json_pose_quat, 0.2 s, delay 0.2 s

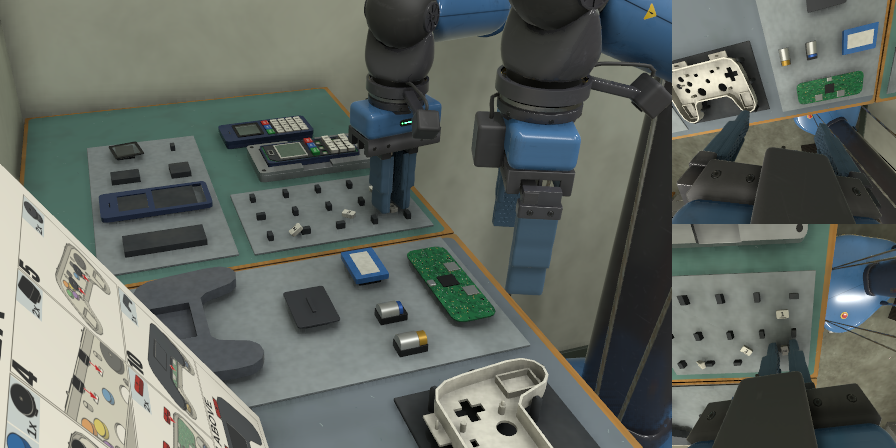R 401 -130 17, 0 0 -100, -97 24 0, 16. L 494 116 110, 0 0 -100, -71 -71 0, 94. Camera 959 420 448, -56 -65 -51, -76 65 1
{"right": {"position": [0.401, -0.130, 0.017], "rotation": [0.000, -0.618, 0.786, 0.000], "gripper": 0.016}, "left": {"position": [0.494, 0.116, 0.110], "rotation": [0.000, 0.924, -0.382, -0.002], "gripper": 0.094}}

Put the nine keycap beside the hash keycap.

{"right": {"position": [0.400, -0.130, 0.016], "gripper": 0.013}}
